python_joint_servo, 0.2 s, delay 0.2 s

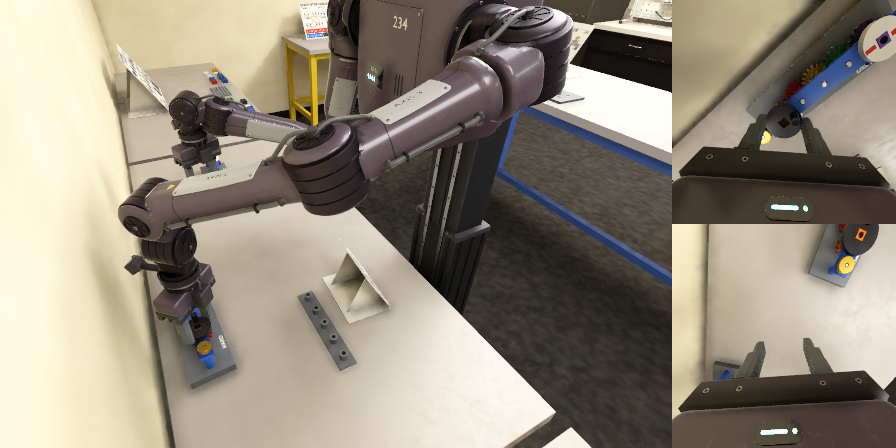R joints 6 3 21 102 3 -109 44, 445 -376 170, 0 1 -100, -93 -37 0, 55. L joints 71 1 -98 42 -71 -7 87, 560 36 96, 0 1 -100, -70 -71 -1, 51. Torso joints 876. Base. Camera 538 577 699, -37 -71 -60, -89 46 0
right.servo_j([0.108, 0.050, 0.373, 1.787, 0.048, -1.908, 0.766])
right.gripper.move(0.055)
left.servo_j([1.244, 0.021, -1.711, 0.736, -1.231, -0.121, 1.515])
left.gripper.move(0.051)
torso.move(0.876)
base.move(0.000, 0.000, 0.000)

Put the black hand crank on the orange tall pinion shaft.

right.servo_j([0.108, 0.050, 0.373, 1.788, 0.048, -1.909, 0.766])
left.servo_j([1.238, 0.034, -1.708, 0.759, -1.228, -0.127, 1.522])
left.gripper.move(0.041)
